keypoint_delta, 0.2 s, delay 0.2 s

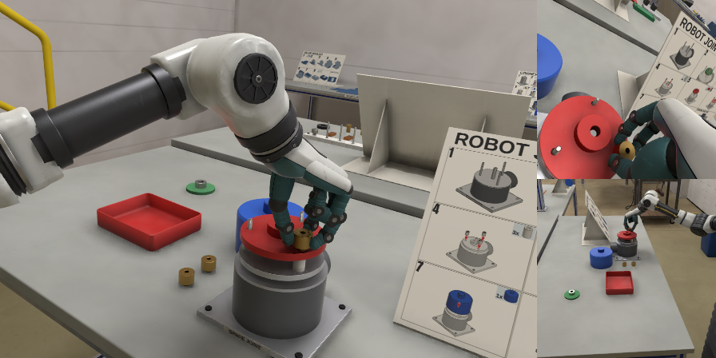R 58 239 477, 0 100 0, 87 -1 49, 10, tips 22 35 123, 26 61 124, 1 59 124, -10 44 56, -22 42 50. Base. Camera 387, 3 33 94, 100 -8 0

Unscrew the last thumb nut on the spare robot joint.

R499500503492499498506499506t497495500i499505500m501505501r500500500l500500500 B500500500
